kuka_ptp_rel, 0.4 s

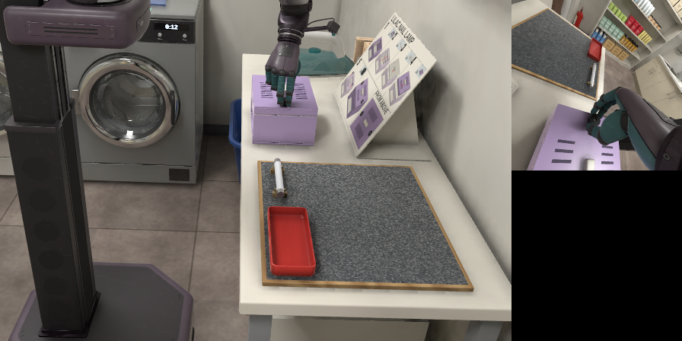R joints 7 72 41 89 110 -81 -9, 494 65 124, 0 0 -100, -26 -97 0, 18, tips 18 30 124, 23 63 124, 5 63 124, -10 40 60, -21 39 54. Torso joints 877. Base. Camera 369 -1260 685, 4 86 -50, 100 -1 5

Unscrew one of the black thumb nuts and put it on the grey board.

PTP_REL {A1 2.62, A2 -6.89, A3 -5.46, A4 17.86, A5 -31.78, A6 17.84, A7 -15.31}
GRIP(2.7)
SET_ring({ring_x 0.1, ring_y 0.8, ring_z -1.4})
SET_little({little_x -0.5, little_y 1.0, little_z -1.9})
